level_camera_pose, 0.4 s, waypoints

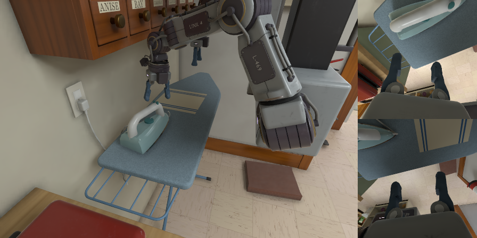R 80 247 871, 0 100 0, 31 0 95, 72. L -75 301 624, -10 99 -3, 90 10 43, 62. Base. Camera 1412, 0 54 84, 100 0 0
R520562468500600500531500595072 L481575406490599497590510543062 B500500500

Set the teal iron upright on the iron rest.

L479582410484599500598516492062
